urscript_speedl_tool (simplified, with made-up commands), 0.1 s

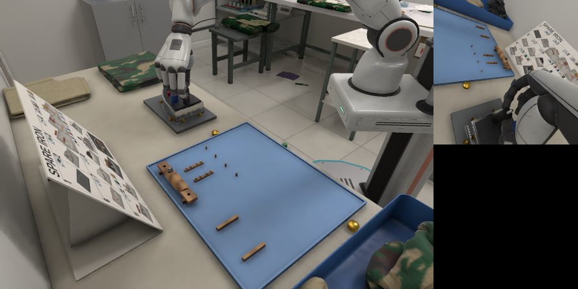R -118 453 857, 0 100 0, -25 0 -97, 6, tips 17 46 155, 31 84 156, 9 63 99, -14 59 88, -30 57 79. Base. Camera 551, -1 61 79, 100 2 0

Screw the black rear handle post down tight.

speedl(in_tool([0.000, 0.000, 0.000, 0.00, 0.00, 0.00]), a=5)
rq_move(255)
set_thumb([0.000, 0.000, 0.000])
set_index([-0.030, 0.006, 0.001])
set_middle([0.000, 0.000, 0.000])
set_ring([0.000, 0.000, 0.000])
set_little([0.000, 0.000, 0.000])
set_base([0.000, 0.000, 0.00])
